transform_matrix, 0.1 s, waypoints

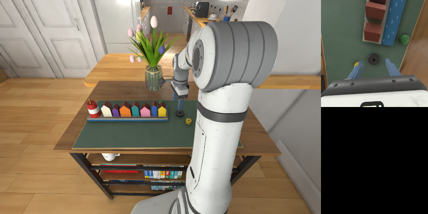R 507 -100 91, 0 0 -100, 100 0 0, 65. Base. Head -15 42. Camera 4 128 553, 72 -19 -67, -26 -97 0
matrix: 0.001 1.000 0.002 0.507 1.000 -0.001 0.004 -0.100 0.004 0.002 -1.000 0.091; gripper: 0.065
base: 0.000 0.000 0.000
head: -0.263 0.732

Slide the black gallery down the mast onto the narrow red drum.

matrix: 0.000 1.000 0.000 0.505 1.000 0.000 -0.004 -0.114 -0.004 0.000 -1.000 0.071
base: 0.001 0.000 0.000
head: -0.256 0.729
